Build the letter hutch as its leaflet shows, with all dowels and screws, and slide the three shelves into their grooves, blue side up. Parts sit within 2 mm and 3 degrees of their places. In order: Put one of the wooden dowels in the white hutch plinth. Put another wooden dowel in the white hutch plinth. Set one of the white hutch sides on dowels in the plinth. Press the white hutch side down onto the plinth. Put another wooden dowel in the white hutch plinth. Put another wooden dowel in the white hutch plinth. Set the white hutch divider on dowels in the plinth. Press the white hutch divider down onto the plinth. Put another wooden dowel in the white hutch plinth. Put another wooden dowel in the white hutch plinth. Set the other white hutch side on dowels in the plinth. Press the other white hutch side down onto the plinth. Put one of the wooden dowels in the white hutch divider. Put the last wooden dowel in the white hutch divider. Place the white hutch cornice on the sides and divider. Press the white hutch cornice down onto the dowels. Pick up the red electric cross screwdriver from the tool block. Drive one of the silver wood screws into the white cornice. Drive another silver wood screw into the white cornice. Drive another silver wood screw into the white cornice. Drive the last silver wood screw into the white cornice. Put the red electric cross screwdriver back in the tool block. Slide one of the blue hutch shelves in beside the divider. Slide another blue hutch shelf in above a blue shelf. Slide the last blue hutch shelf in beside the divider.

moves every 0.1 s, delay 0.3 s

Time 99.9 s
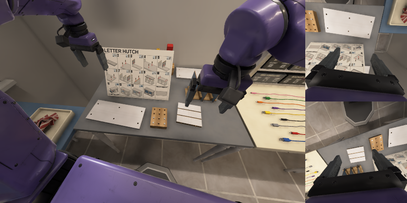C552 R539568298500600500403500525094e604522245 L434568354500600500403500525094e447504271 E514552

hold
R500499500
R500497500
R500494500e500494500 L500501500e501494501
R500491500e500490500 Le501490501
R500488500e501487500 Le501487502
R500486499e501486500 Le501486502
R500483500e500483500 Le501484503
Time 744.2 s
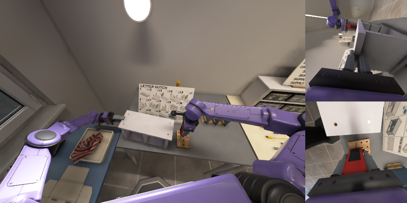C548 R546646321498600500514500599046e620571285 L451649345600499493500600500016e398596284 E490548

hold
hold
hold
R500501500
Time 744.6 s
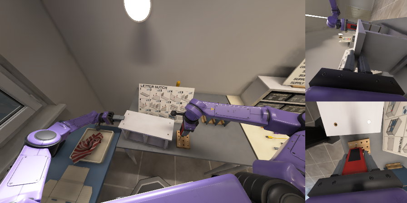C548 R546646321498600500514500599046e620571285 L451649345600500493500600500016e398596284 E490548

R500500500
hold
hold
R500499501
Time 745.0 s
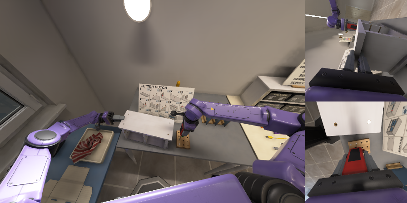C548 R546646321498600500514500599046e620571285 L451649345600499493501600500016e398596284 E490548

hold
hold
hold
R500500500
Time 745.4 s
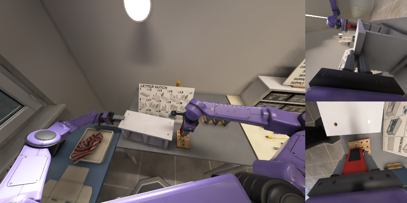C548 R546646321498600500514501599046e620571285 L451649345600499493501600500016e397596284 E490548

hold
hold
hold
hold
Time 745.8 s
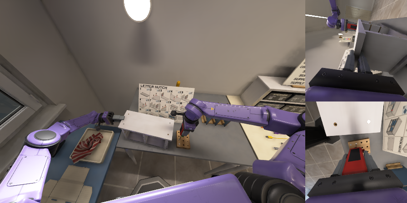C548 R546646321498600500514501599046e620571285 L451649345600499493501600500016e397596284 E490548

hold
hold
hold
hold
R499499500
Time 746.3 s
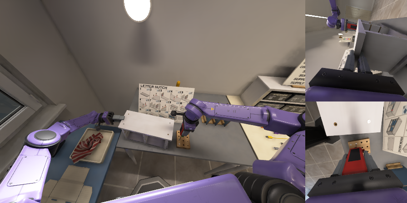C548 R546646321498600500514501599046e620571285 L451649345600500493500600500016e397596284 E490548

hold
hold
R500500501
hold
hold
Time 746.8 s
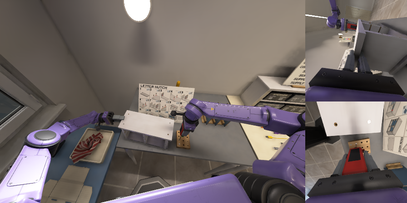C548 R546646321498600500514501599046e620571285 L451649345600500493500600500016e397596284 E490548

hold
R500499500
hold
hold
hold
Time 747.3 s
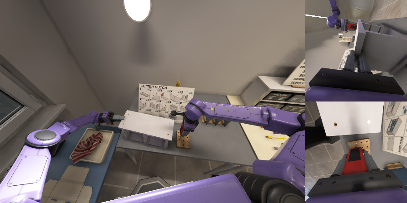C548 R546646321498600500514500599046e620571285 L451649345600500493500600500016e397596284 E490548

hold
hold
hold
R499500501
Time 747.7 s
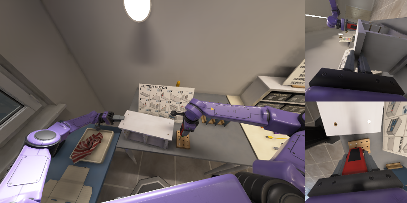C548 R546646321498600500514501599046e620571285 L451649345600500493500600500016e397596284 E490548

hold
R500500500
hold
hold
hold
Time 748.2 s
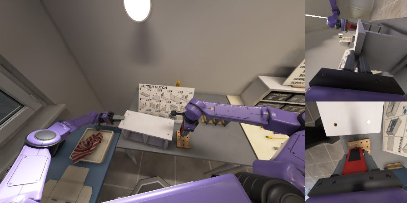C548 R546646321498600500514501599046e620571285 L451649345600500493500600500016e397596284 E490548

hold
hold
R500499501
hold
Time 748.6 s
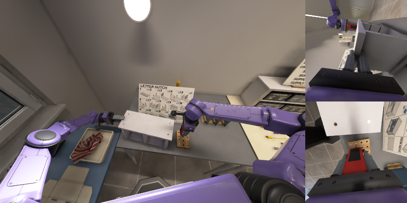C548 R546646321498600500514500599046e620571285 L451649345600500493500600500016e397596284 E490548

R499498500
R499497500
R499496500
hold
R500497500
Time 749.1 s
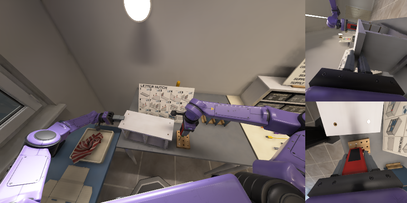C548 R546645321498600500514501599046e620571285 L451649345600500493500600500016e397596284 E490548

R500497500
R500497501
R500497501
R500497501
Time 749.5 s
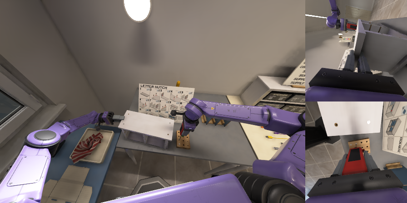C548 R546644321498600500514501599046e620571284 L451649345600500493500600500016e397596284 E490548

R500497500
R500497500
R499496500
hold
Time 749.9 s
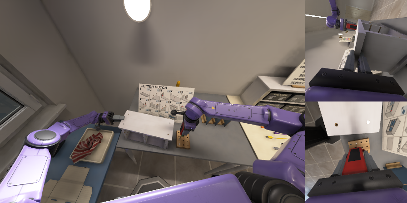C548 R546644321498600500514501599046e620571284 L451649345600500493500600500016e397596284 E490548

R499497500
R500497500
R500497501
R500497501
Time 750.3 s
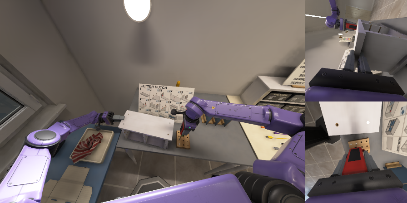C548 R546643321498600500514501599046e620570284 L451649345600500493500600500016e397596284 E490548

R500497500
R500497500
R500497500
R500497500
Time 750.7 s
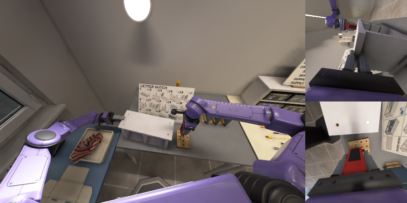C548 R546642321498600500514500599046e620570284 L451649345600500493500600500016e397596284 E490548

R499497500
R499497500
R500497500
hold
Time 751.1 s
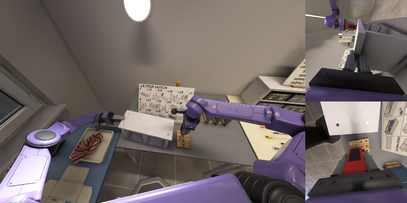C548 R546641321498600500514500599046e620570284 L451649345600500493500600500016e397596284 E490548

hold
hold
hold
hold
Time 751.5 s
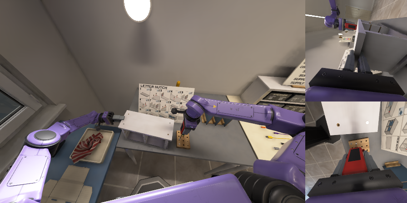C548 R546641321498600500514501599046e620570284 L451649345600500493500600500016e397596284 E490548

hold
hold
hold
hold
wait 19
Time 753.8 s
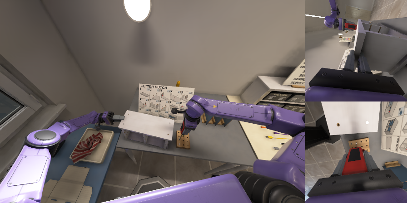C548 R546641321498600500514501599046e620570284 L451649345600500493500600500016e397596284 E490548

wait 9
R500494500
R500488500
R500477501
R499469502
R497463504
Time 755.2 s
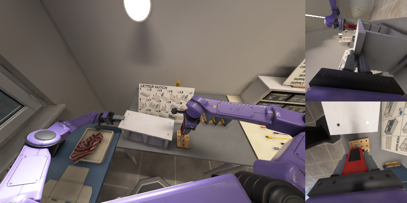C548 R546640321498600500514501599046e620570283 L451649345600500493500600500016e397596284 E490548

R493461504500500499500
R491460504
R491459504
R493459504
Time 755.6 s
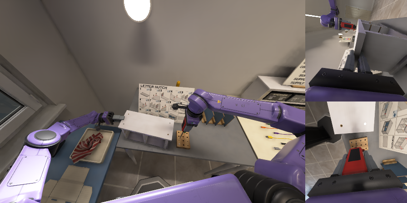C548 R545628322498600500514500599046e620566283 L451649345600499493501600500016e397596284 E490548

R492459503500500499500
R493459504
R492460504
R487466506
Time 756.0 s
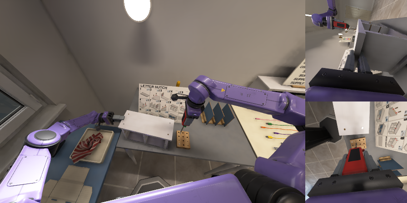C548 R542613323499600500514500599046e617560286 L451649345600499493501600500016e397596284 E490548

R481475508
R472486511
R466494513e472489526
R462499514e468492528
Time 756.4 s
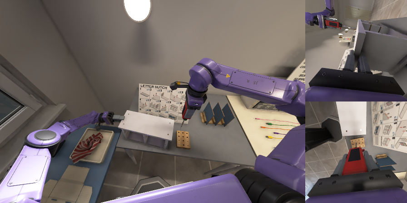C548 R539600325500600500514500599046e613553289 L451649345600499493501600500016e397596284 E490548

R461501514
R460501514
R460501514
R460500515
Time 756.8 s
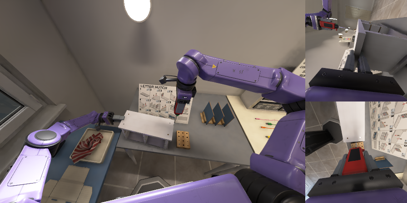C548 R528598329500600500514500599046e605551296 L451649345600500493500600500016e398596284 E490548

R461500515
R461500515
R461500514
R461500514
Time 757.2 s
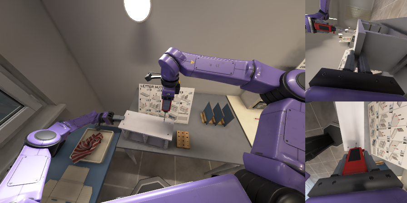C548 R512598335500600500514500599046e588547307 L451649345600500493500600500016e397596284 E490548

R462499514
R462499515
R461499515
R461500515
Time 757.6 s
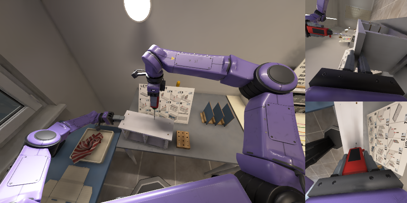C548 R497598340500600499514500599046e574546312 L451649345600500493500600500016e397596284 E490548

R461501514
R461501515
R461500515
R460500515
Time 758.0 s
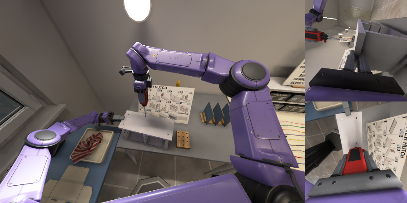C548 R483598345500600499514501599046e558547314 L451649345600500493500600500016e397596284 E490548

R461502514
R464507512
R468512510501500500500
R476513507
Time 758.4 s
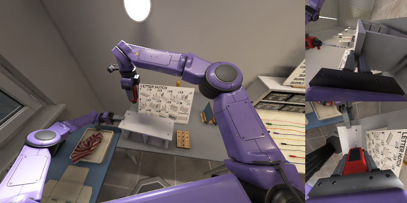C548 R470598350500600499514501599046e545548313 L451649345600500493500600500016e397596284 E490548

R484510504
R493505503
hold
hold
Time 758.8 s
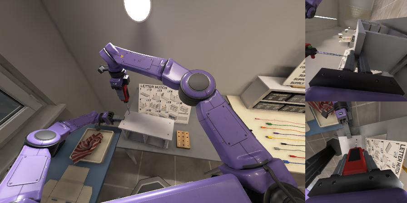C548 R457602353500600500514500599046e528553309 L451649345600500493500600500016e398596284 E490548

hold
hold
R500499501
R501498502
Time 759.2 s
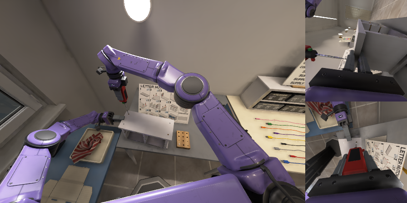C548 R456603354500600500514500599046e527554309 L451649345600500493500600500016e398596284 E490548

hold
hold
R500499501
hold
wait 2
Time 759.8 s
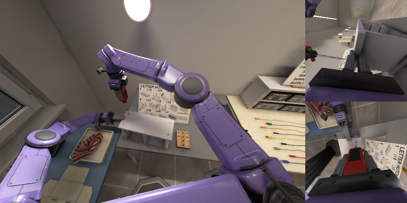C548 R456602354500600500514500599046e527554309 L451649345600500493500600500016e397596284 E490548

hold
hold
R500500499
hold
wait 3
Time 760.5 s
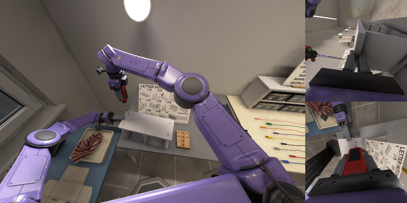C548 R456603354500600500514500599046e527554309 L451649345600500493500600500016e398596284 E490548

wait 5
R500498501
hold
R499498500
hold
hold
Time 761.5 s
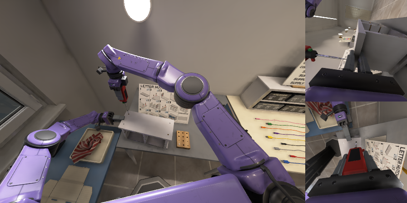C548 R456602354500600500514500599046e527554309 L451649345600500493500600500016e398596284 E490548

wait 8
R500500501
hold
R500501500
R500501500
R501502500
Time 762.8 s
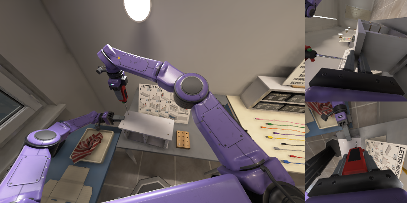C548 R456602354500600500514500599046e526554309 L451649345600500493500600500016e397596284 E490548

hold
R500501501
R500501501
hold
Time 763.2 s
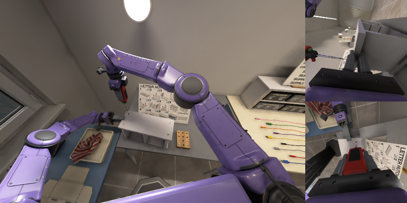C548 R456603354500600500514500599046e527554309 L451649345600500493500600500016e397596284 E490548

R500501500
R500501500
R500502500
hold
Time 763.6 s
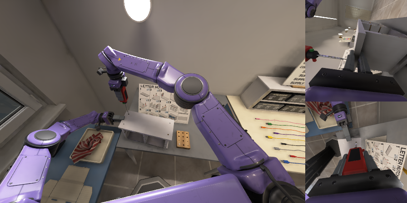C548 R456604354500600500514500599046e527554309 L451649345600500493500600500016e398596284 E490548

R500501500
R500501500
R500502500
hold
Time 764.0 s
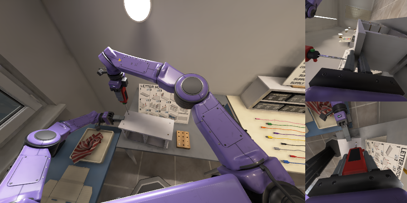C548 R456605354500600500514500599046e527555310 L451649345600500493500600500016e397596284 E490548

R500501501
R500501501
R500502500
hold
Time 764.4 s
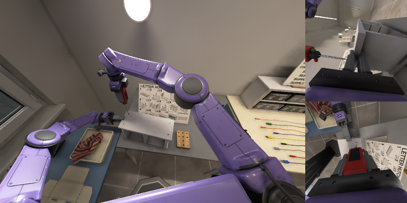C548 R456605354500600500514500599046e527555310 L451649345600500493500600500016e397596284 E490548

R500501500
R500501501
R500501501
R500501501
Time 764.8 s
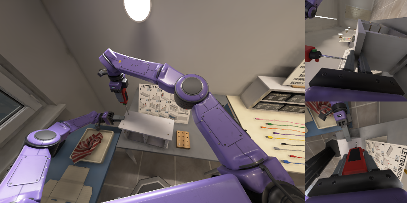C548 R456606354500600500514500599046e527555310 L451649345600500493500600500016e397596284 E490548

R500501500
R500501500
R500501500
R500501500
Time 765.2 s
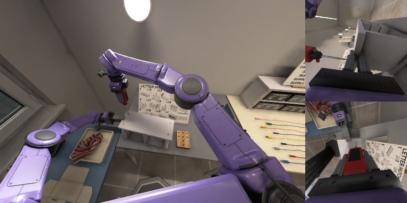C548 R456607354500600500514500599046e527556310 L451649345600500493500600500016e397596284 E490548

R500502500
hold
R500501501
R500501501
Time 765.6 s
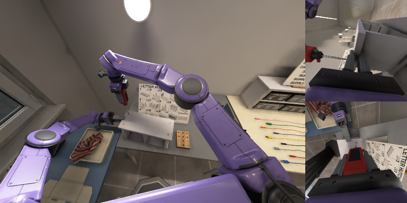C548 R456608354500600500514500599046e528556310 L451649345600500493500600500016e397596284 E490548

hold
R500501500
R500501500
R500502500
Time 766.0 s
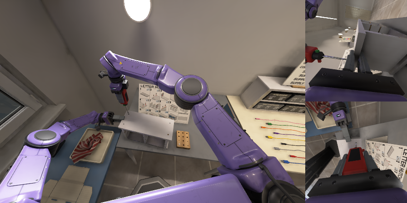C548 R456608354500600500514500599046e528556310 L451649345600500493500600500016e397596284 E490548

hold
hold
R500499501
hold
hold
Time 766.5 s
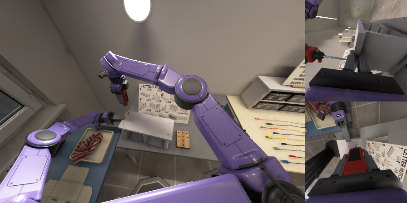C548 R456609354500600500514500599046e528557311 L451649345600500493500600500016e398596284 E490548

hold
hold
hold
R500500500
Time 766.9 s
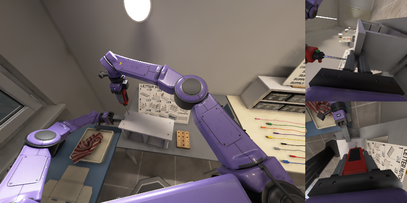C548 R456609354500600500514500599046e528557310 L451649345600500493500600500016e397596284 E490548

R500501500
hold
hold
hold
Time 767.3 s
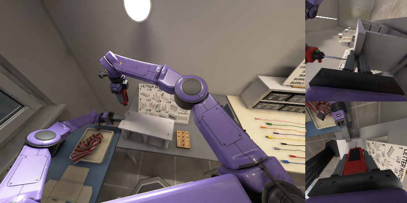C548 R456609354500600500514500599046e528557311 L451649345600500493500600500016e397596284 E490548

hold
hold
hold
hold
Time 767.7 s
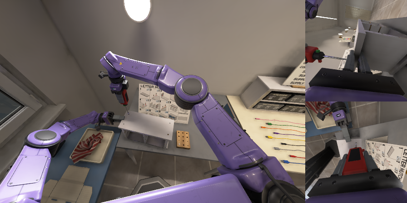C548 R456609354500600500514500599046e528557311 L451649345600500493500600500016e398596284 E490548

hold
R500500501
hold
hold
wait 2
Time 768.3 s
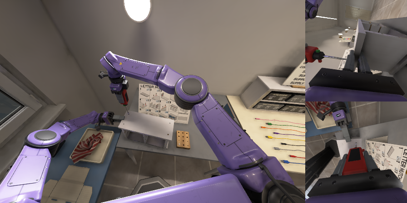C548 R456609354500600500514500599046e528557311 L451649345600500493500600500016e397596284 E490548

hold
hold
R500499500
R500498500
R500497501
R500496501
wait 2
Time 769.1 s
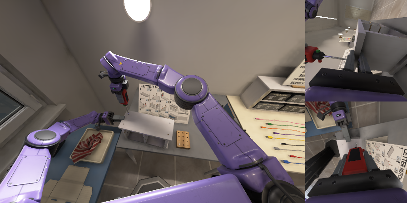C548 R456608354500600500514500599046e528556310 L451649345600500493500600500016e397596284 E490548

R500498500
hold
hold
hold
hold
